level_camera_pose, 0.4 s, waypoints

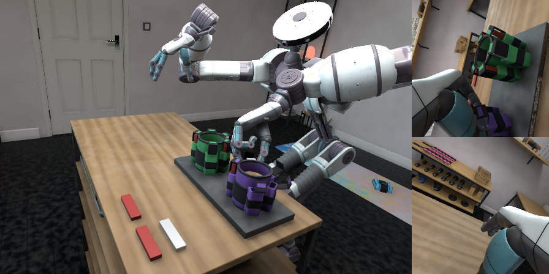R -110 204 1059, 0 100 0, -94 0 -33, 119, tips 21 -13 152, 30 130 154, 6 130 155. L 162 343 689, 1 82 -58, 100 0 2, 23, tips 21 -28 154, 23 -88 155, 8 -54 92. Camera 463, 4 39 92, 100 -10 0
R473551515500600500406500467119t500500500i500500500m500500500 L540586422501582442600500502023t500500500i500500500m500500500

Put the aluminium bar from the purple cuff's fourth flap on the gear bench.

L540585418501582442600500502023i499500500m500500499
